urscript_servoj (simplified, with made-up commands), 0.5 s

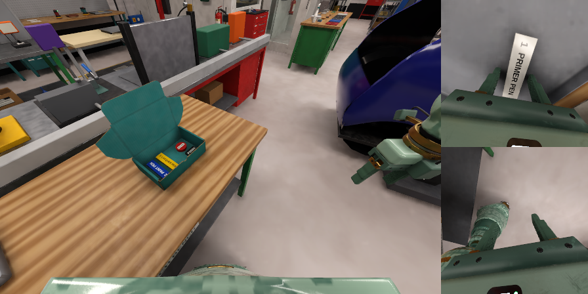R joints 99 89 -87 132 134 -117 83, 316 -382 232, 1 -1 -100, -1 -100 1, 70. L joints 105 113 -138 51 132 -69 -56, 31 778 17, 0 0 -100, -15 -99 0, 58. Torso joints 386. Base. Head 0 48. Camera 128 0 561, 66 0 -75, 0 -100 0
right: servoj([1.7251, 1.5588, -1.5114, 2.2986, 2.3328, -2.0469, 1.4401])
right: rq_move(92)
left: servoj([1.8375, 1.9681, -2.4048, 0.8939, 2.3054, -1.1963, -0.9840])
left: rq_move(121)
set_torso([0.386])
set_base([0.000, 0.000, 0.0000])
set_head([0.0008, 0.8432])

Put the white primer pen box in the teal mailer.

left: servoj([1.8366, 1.9677, -2.4030, 0.8933, 2.3061, -1.1985, -0.9833])
left: rq_move(192)
set_base([0.000, 0.000, -0.0001])
